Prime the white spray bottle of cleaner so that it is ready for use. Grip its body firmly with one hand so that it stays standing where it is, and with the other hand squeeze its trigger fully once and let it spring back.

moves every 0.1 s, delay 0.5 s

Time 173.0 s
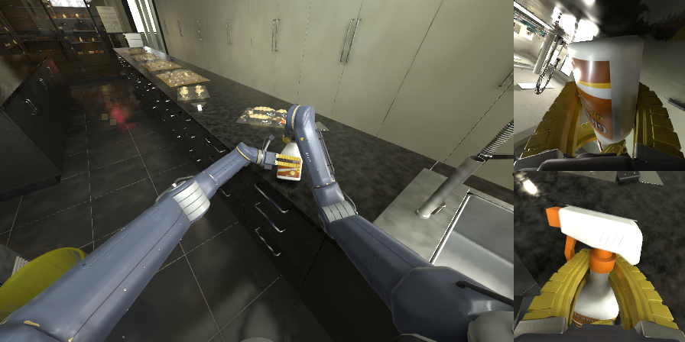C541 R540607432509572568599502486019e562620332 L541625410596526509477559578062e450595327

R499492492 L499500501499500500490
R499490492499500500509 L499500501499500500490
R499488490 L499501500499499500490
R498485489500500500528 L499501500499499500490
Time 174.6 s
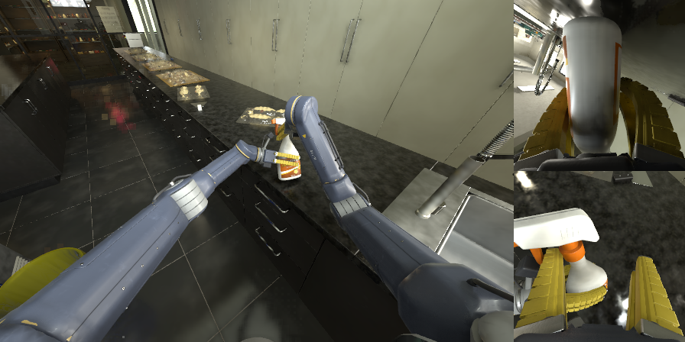C541 R539597420512573567599496486108e572614335 L540623411596527510476556579056e449594328

hold
R498497498501499503500 L502503497498501499500
R499500498502497499500 L502502497499500499500
R500500499503495496500e506504496 L501500498
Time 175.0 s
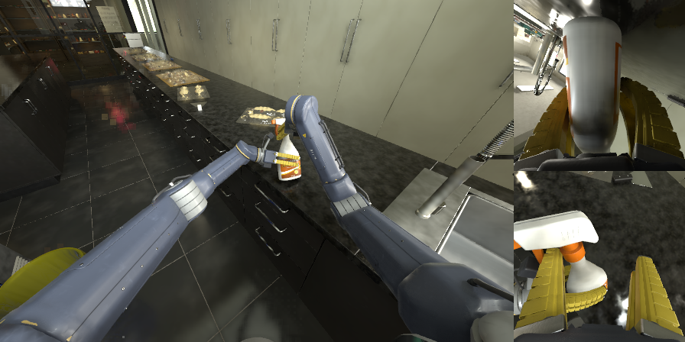C541 R539596420513573567599496486107e572614335 L540624411596527510476556579056e448594328

R501498500503493493500 L499499498498501499490
R503497501503493492500 L499498499498501499490
R502498501502493492500 L498498499498501499490
R501499501502494494500 L498498500498501499490
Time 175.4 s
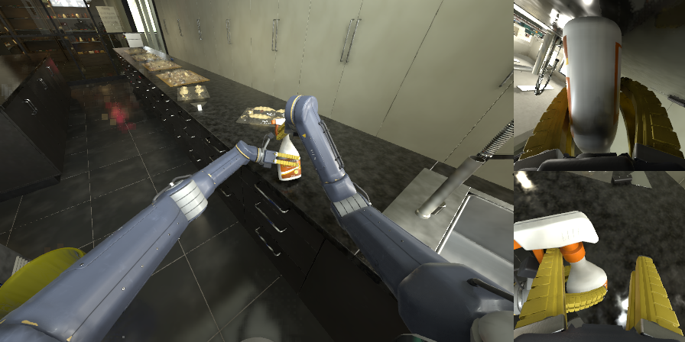C541 R540596420513572568599495486108e572615334 L541624411596527510476556579056e448595327

R501500500501496495500 L499499500498500498490
R501502499 L499499500498500498500
R501502499500498499500
hold
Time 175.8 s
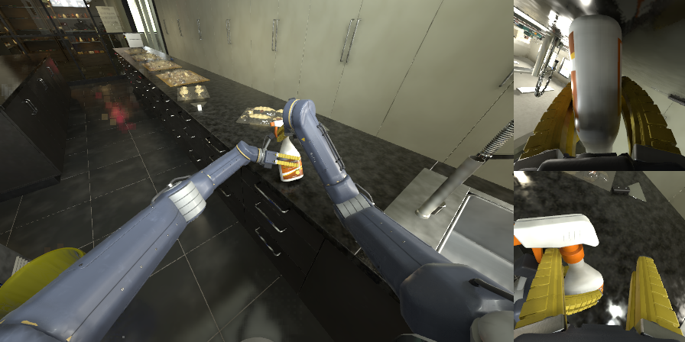C541 R540596421517567572598482494110e575614334 L541624411595528511475555580055e447595327

hold
hold
R502503498500498499500
R503504497500498496500
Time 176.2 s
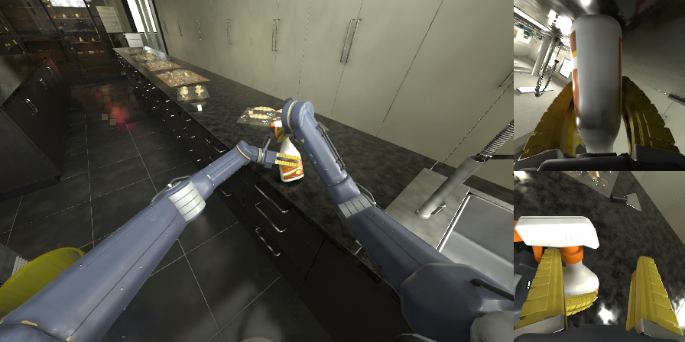C541 R540595422518565574597476497110e575614334 L541624411595528511475555580054e447595327

R505506495500498495500
R505508495
R505511495
R504512494
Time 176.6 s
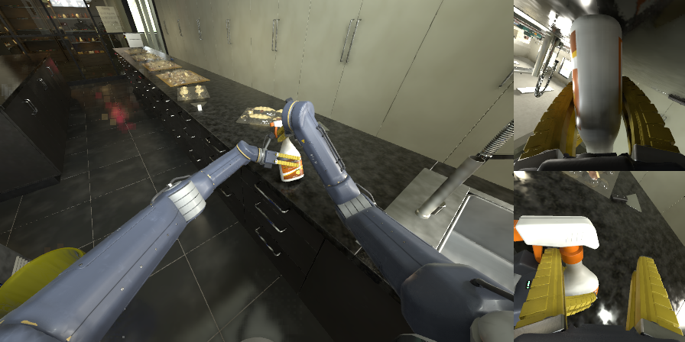C541 R540595422518565574597476498110e576615334 L541624411595528511475555580054e447595327

R504512493
R504508494
R503505494
R503504494
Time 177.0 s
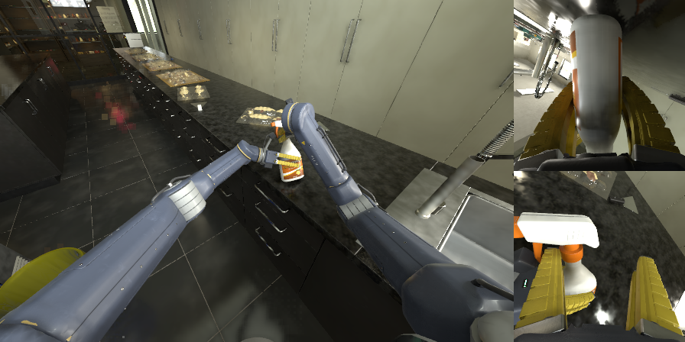C541 R542594421520563575596473497110e577615333 L542624410595529511475554580054e447595328

R502503494
R501503494
R501501495 L500499500
R501498494 L500499500500500501490
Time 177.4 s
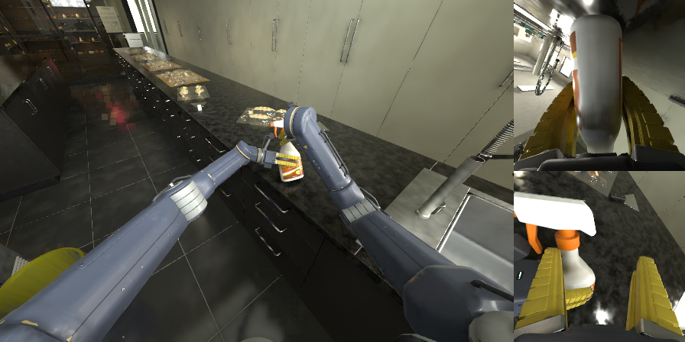C541 R543597418519564575596472499110e579617331 L541624411596527510476557579054e448595327

R500497494
R501497494
R501497495
R501497495
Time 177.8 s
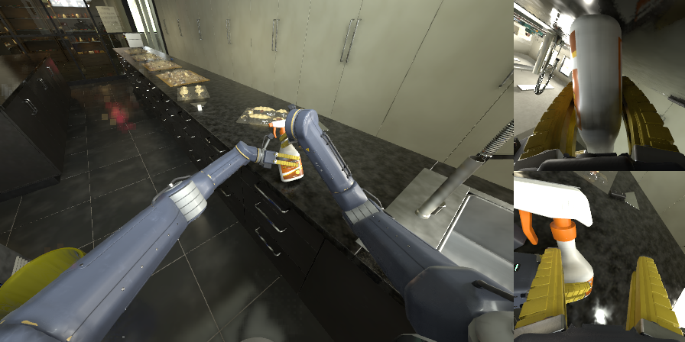C541 R543598415520564574596471499110e581617330 L541624411596526510476557579054e448595327

R500496495
R501496495
R501496495
R501497496
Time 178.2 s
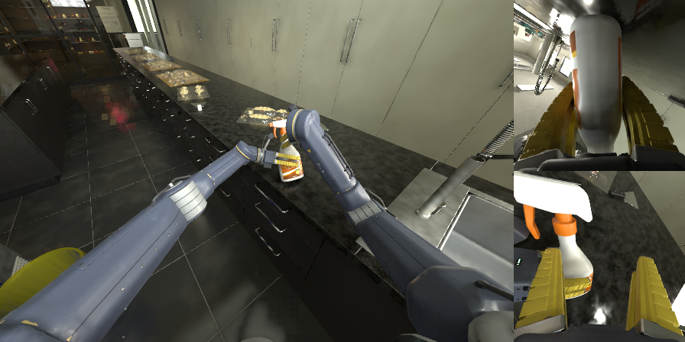C541 R544596413520564575596471499110e583617330 L541624411596527510476557579054e448595327

R501498497
hold
hold
hold
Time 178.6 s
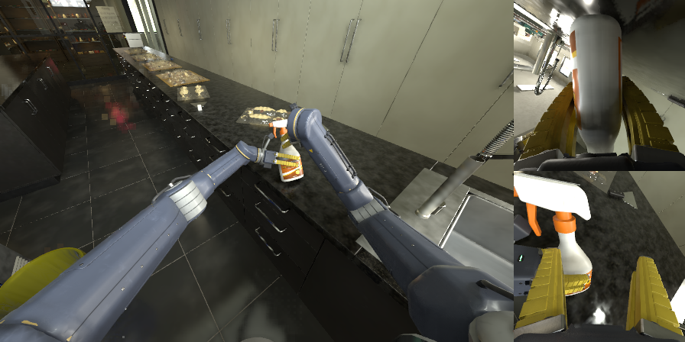C541 R544595411520564575596471499110e585615331 L541624411596527510476557579054e448595327

R499498499500498501500 L500496502502500501500
R499497498500496502500 L500493504504499502500
R499495497499495502500 L502491507506498503500
R498494496499494502500 L503492509507497504500
R499492498499493503500 L504493512508497505500
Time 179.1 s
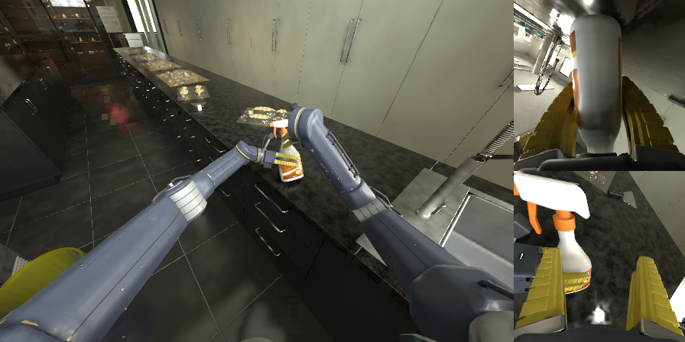C541 R544594410520564574596471499110e586615331 L541624411596527510476557579054e448595327

R500492499499492503500 L504495513510497506500
R500490501499492503500 L504497514511497507500
R500490502499493503500 L503498515510496507500
R501489504498493503500 L503498515510496506500
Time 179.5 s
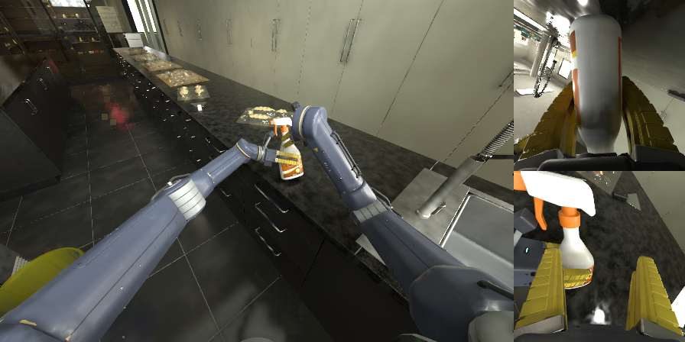C541 R544592409513565575596474506110e586615330 L541622413595529514472550582054e447593328

R502488505498493503500 L504498515511496506500
R502487506499493504500e489499504 L504499515511496506500
R502487507499492504500e482502504 L503500515510496506500
R502488508499493503500e481500505 L503501513509496506500
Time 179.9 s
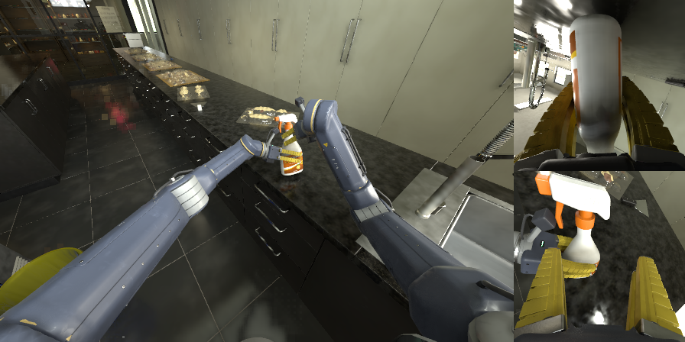C541 R544589409501566575596479517110e586615330 L543621419591535523465535587054e451590329

R503488508499494502500e484497506 L503500511508497505500
R502490507499496502500 L501500508506498504500
R501492505500497501500e490496504 L500500506504498503500
R501496502
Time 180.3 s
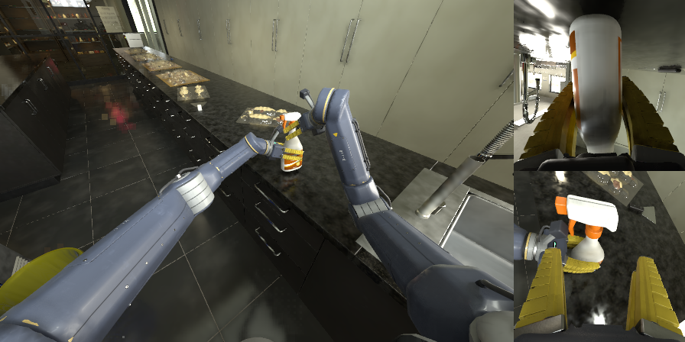C541 R545584412490568572595484528110e583614332 L545621425586538534458518589054e455588329

R500498500
R500499500500500500500
hold
L499499500
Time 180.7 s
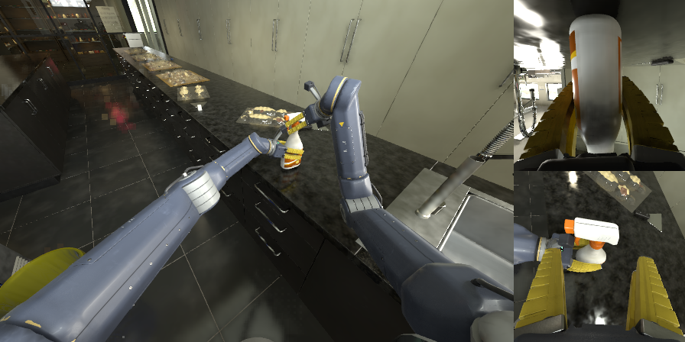C541 R545579415483569571593487535110e577613334 L545622429583539540454507588054e458587329

L500502501
R500500500 L500504501499500501500
L501505501
L500503501
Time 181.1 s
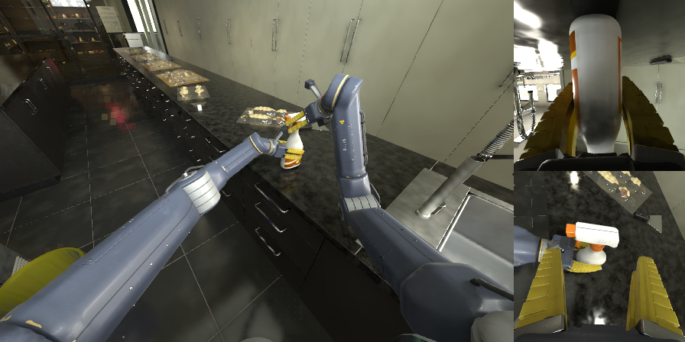C541 R545579415482569571593487536110e577612335 L546622429583539541454506588054e458587329

L500502500
L499501500
hold
hold
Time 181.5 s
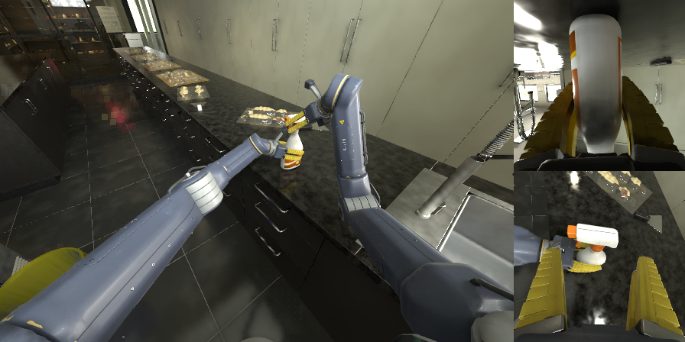C541 R545579415482569571593487536110e577612335 L546624430582540540453507588054e461586328

hold
L500500500
L500501500
hold
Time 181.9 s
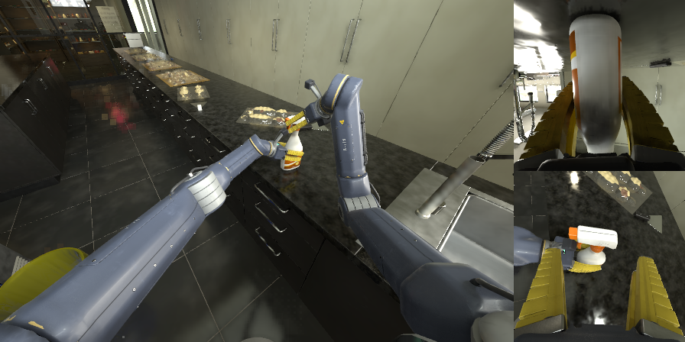C541 R545579415482569571593487536110e577613335 L546625430582540540454507588054e462586328

L499502500
L499503500
L500499500
hold
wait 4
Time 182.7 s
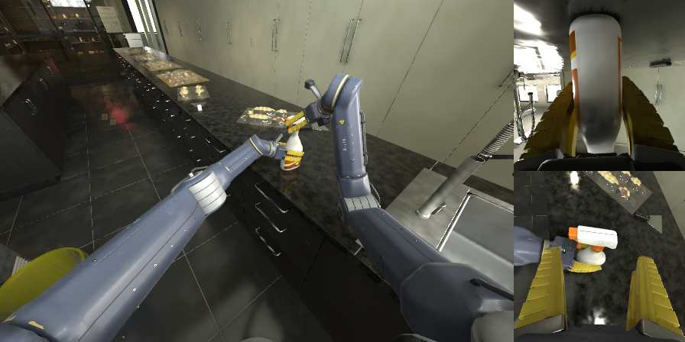C541 R545579415482569571593487536110e577613335 L546625430582540541453506588054e462586328

hold
hold
hold
hold
L500500500500500500532
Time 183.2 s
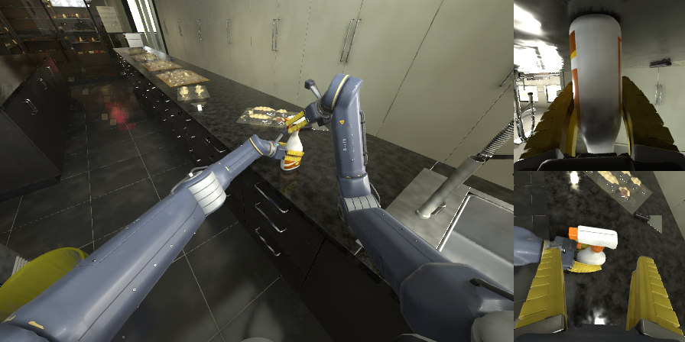C541 R545579415482569571593487536110e577613335 L546625430582540540453506588054e462586328

hold
hold
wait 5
L500501500501500499500
L498503499503500497500
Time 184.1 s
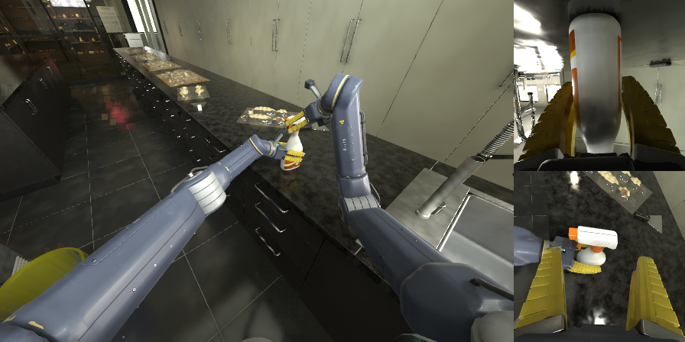C541 R545579415482569571593487536110e577613335 L546624430582540541453506588083e462586328

L496506498505500494500
L494507497508500491500
L494507497509500490500
L494507497508500491500
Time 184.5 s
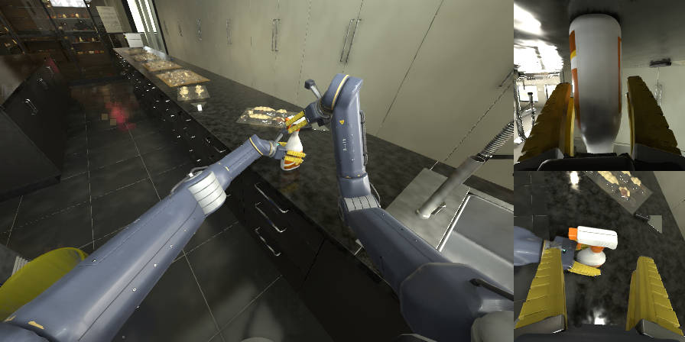C541 R545579415482569571593487536110e577613335 L546625430583539541454506588087e462587328

L496505498506500492500
L498503499
hold
hold
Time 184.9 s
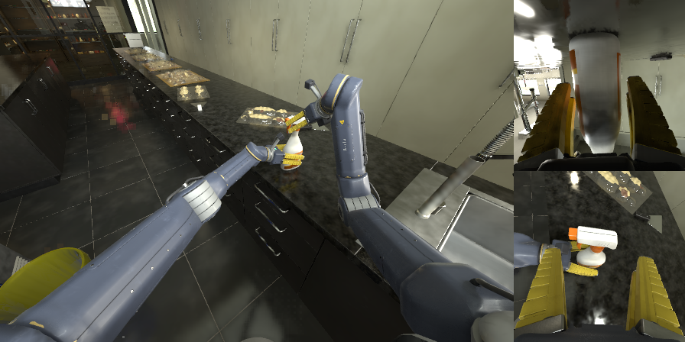C541 R545579415482569571593487536110e577613335 L544627429586526544454502589087e457597326

L500500500500500500460
L500500500500500500460
L500500500500500500460
hold
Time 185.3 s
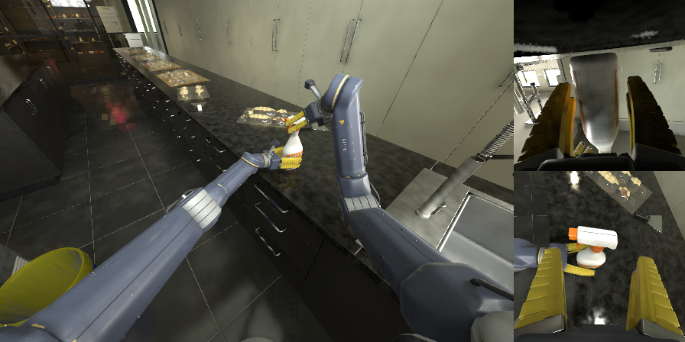C541 R545579415482569571593487536110e577613335 L543629428588517545454501589087e458601324

hold
L500500500500500500460
L500500500500500500460
L500500500500500500460
L500500500500500500490
L500500500500500500490
L500500500500500500490
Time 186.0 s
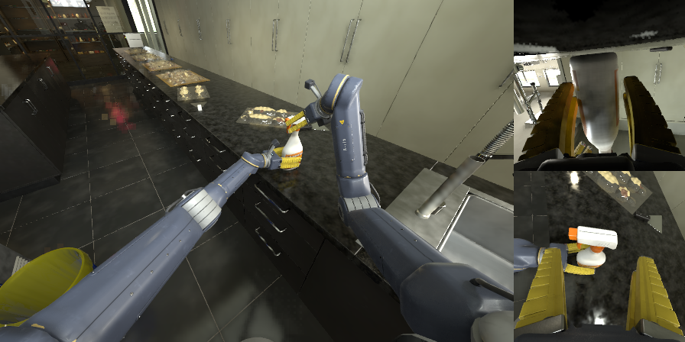C541 R545579415482569571593487536110e577613335 L543629428588517545454501589066e458601324

hold
hold
hold
hold
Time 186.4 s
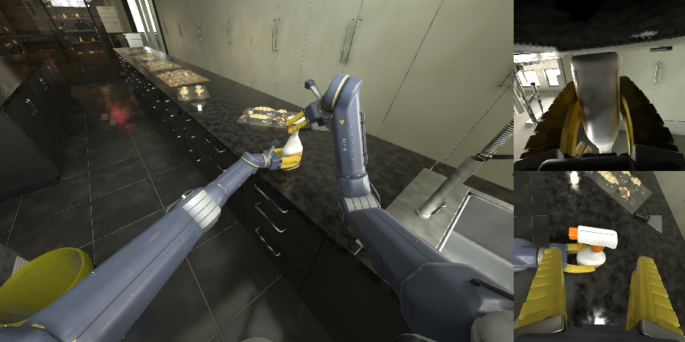C541 R545579415482569571593487536110e577613335 L543629428588517545454501589054e458601324

hold
R497507507e486506499
R495515514e471512498
R491523522e460515496
R491526526500499500500e455513496
R492525525
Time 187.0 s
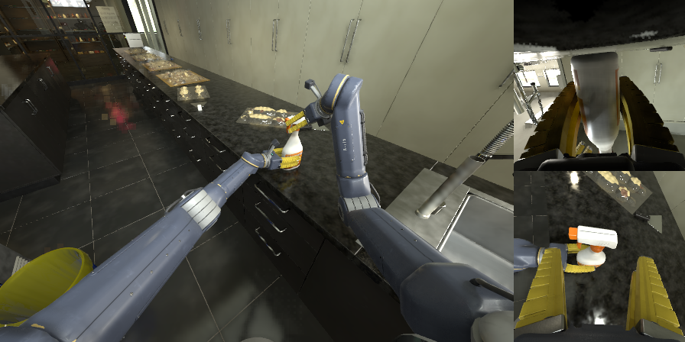C541 R545579415482569571593487536110e577613335 L543629428588517545454501589054e457601324

R494521521501500499460
R497515515501501499460
R497510510500501500460
R500505505
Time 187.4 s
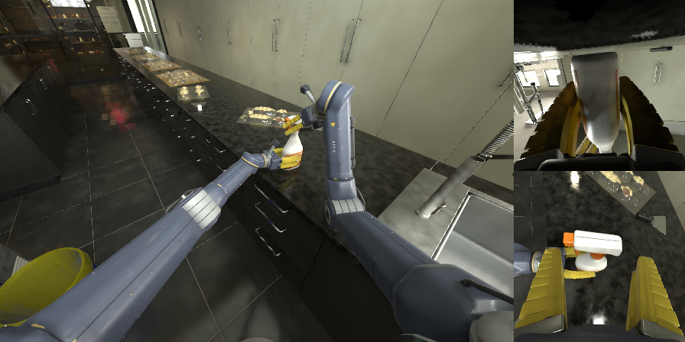C541 R543587424481569570592488537110e562617334 L542629428588518545454501589054e457601324

hold
R502500500501500500460
R504500501501500500490
R504499501500500500490e496499500 L499500500500500499500
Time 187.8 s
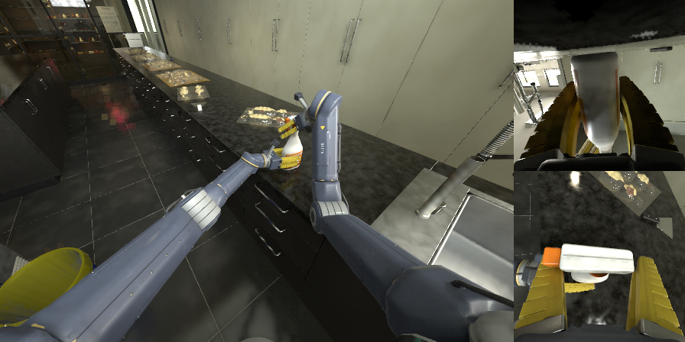C541 R541594430482569570592487537109e554619333 L543629428588518545454501589054e457601324

R504499501500500500490
R503500500500500500490e492499500 L499501500
R504501500500500500490
R502501501500500500490e494499500
